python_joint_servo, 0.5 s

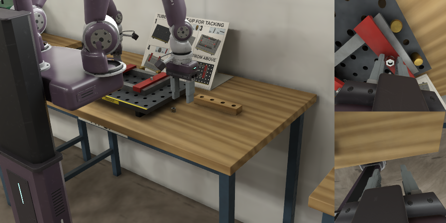R joints 41 5 39 124 0 13 -41, 240 -346 1032, -1 1 -100, 0 -100 -1, 48. L joints 1 37 35 82 0 27 132, 470 196 956, 0 0 -100, 72 69 0, 28. Torso joints 840. Base. Camera -758 -1143 1603, 68 59 -44, 63 -77 -5
right.servo_j([0.721, 0.084, 0.677, 2.161, 0.006, 0.231, -0.723])
right.gripper.move(0.048)
left.servo_j([0.021, 0.646, 0.608, 1.423, 0.007, 0.467, 2.304])
left.gripper.move(0.028)
torso.move(0.840)
base.move(0.000, 0.000, 0.000)

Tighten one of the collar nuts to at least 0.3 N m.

left.servo_j([0.021, 0.647, 0.606, 1.422, 0.007, 0.471, 2.351])
left.gripper.move(0.000)
